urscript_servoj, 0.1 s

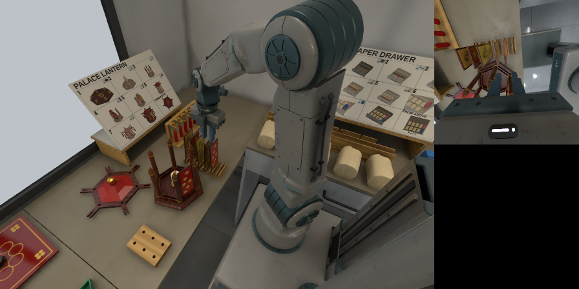R joints 128 -10 101 125 12 54 60, 390 -125 1035, 0 0 -100, -100 6 0, 23. Torso joints 513. Base. Camera 101 339 1525, 34 -63 -70, -87 -49 1
servoj([2.2277, -0.1689, 1.7674, 2.1848, 0.2097, 0.9378, 1.0483])
rq_move(202)
set_torso([0.513])
set_base([0.000, 0.000, 0.0000])

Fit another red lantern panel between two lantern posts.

servoj([2.4492, -0.2482, 1.8692, 2.1784, 0.3051, 0.9164, 0.8278])
set_base([0.000, 0.000, -0.0001])
